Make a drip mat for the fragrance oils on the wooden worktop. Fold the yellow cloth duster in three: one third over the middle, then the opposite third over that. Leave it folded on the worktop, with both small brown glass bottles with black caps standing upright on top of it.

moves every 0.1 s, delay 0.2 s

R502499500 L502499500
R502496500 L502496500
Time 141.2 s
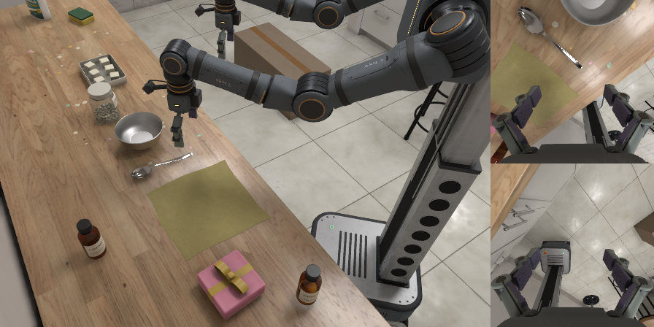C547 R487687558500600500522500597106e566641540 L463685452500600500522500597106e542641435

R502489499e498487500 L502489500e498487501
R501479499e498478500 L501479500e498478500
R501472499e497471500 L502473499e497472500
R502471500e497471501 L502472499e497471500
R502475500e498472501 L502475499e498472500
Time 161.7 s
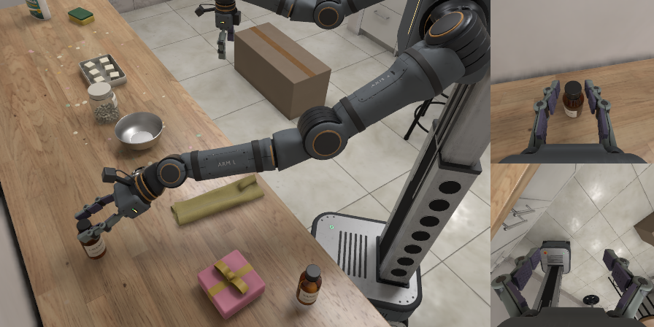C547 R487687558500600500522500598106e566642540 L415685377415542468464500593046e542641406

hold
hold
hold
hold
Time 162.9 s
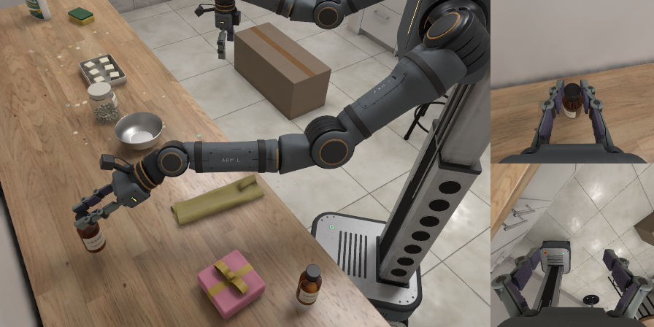C547 R487687558500600500522500598106e566641540 L416675378415543468464500593029e546645403

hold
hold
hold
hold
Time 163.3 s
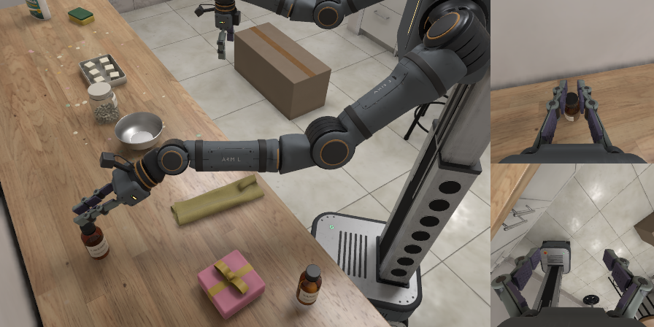C547 R487687558500600500522500597106e566641540 L416675378415542468464500593018e546645403

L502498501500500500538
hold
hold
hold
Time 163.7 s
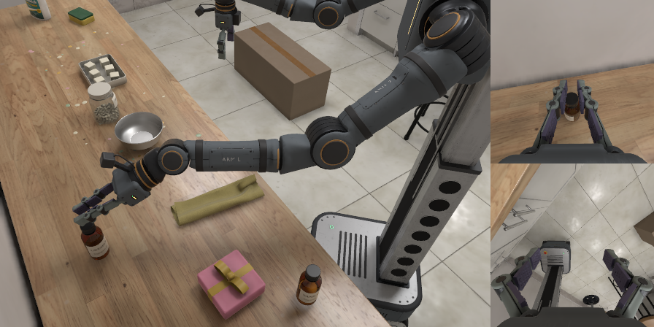C547 R487687558500600500522500597106e566641540 L416675378415542468464500593018e546645403

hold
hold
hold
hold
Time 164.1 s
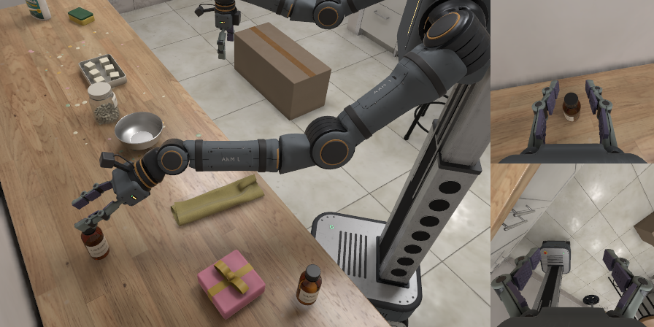C547 R487687558500600500522500597106e566641540 L416675378415542468464500593055e546645403

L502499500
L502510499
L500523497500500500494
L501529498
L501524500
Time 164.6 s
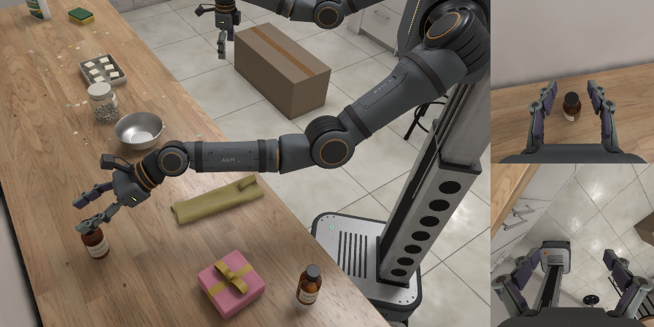C547 R487687558500600500522500598106e566641540 L416677378415542468464500593056e546645403

L502514501
L503505501
hold
L504498501500500500468
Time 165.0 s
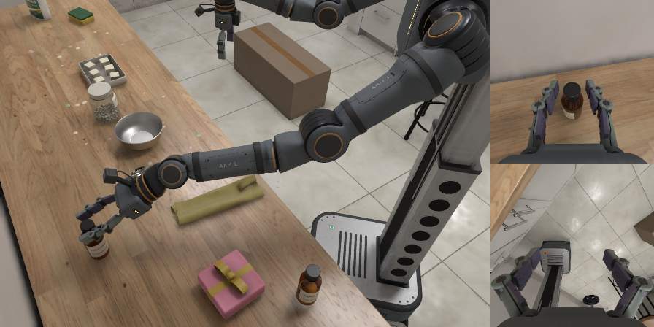C547 R487687558500600500522500598106e566641540 L415685377415542468465500594050e543643405

hold
hold
L502497501
hold
hold
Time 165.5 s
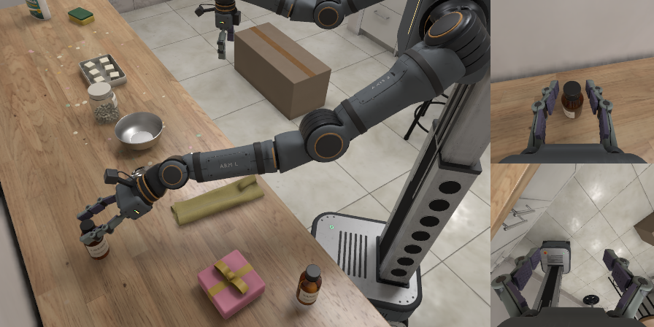C547 R487687558500600500522500598106e566641540 L416686377415542468465500594050e543643405

hold
hold
hold
hold
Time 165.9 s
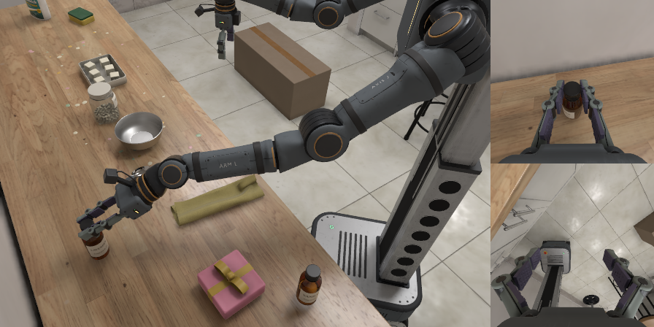C547 R487687558500600500522500597106e566641540 L415686377415542468465500593028e543643405

hold
L503493500
L504487500
L505475501
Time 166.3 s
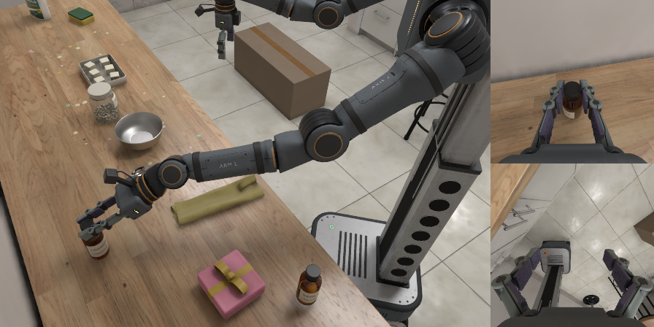C547 R487687558500600500522500598106e566641540 L415686377415542468465500593027e543643405

L507467502
L507471502
L505482502
hold
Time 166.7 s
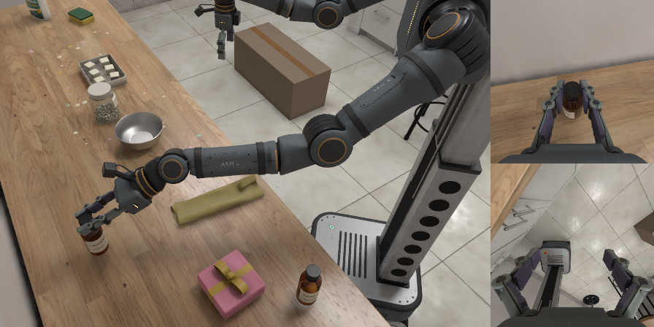C547 R487687558500600500522500598106e566641540 L416679377415543468464500593027e546645403

hold
hold
L502498501
hold
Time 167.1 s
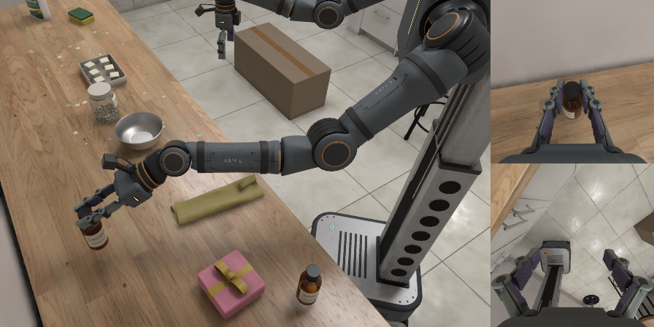C547 R487687558500600500522500597106e566641540 L417675378415542468465500593027e547646402

hold
L512492506500501500500
L523488514500502500500
L538486523499504501500
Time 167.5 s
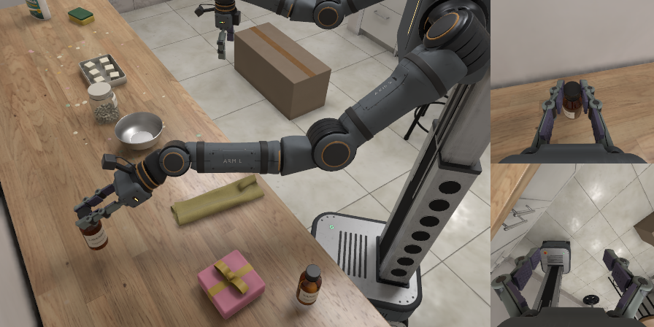C547 R487687558500600500522500597106e566641540 L417675378415542468465500593027e547646402

L549488529499504501500
L555492533500504501500
L556494534500504500500
L555497534500504500500
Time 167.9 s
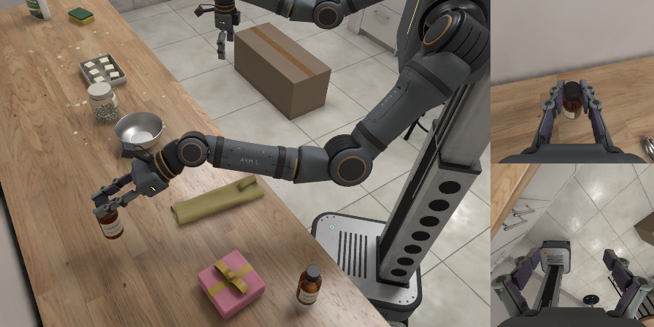C547 R487687558501600500522500598106e566641540 L428672384414542471468500595027e559655397

L554500535500504500500
L554503534500503500500
L553506533500504500500
L547511529500504500500
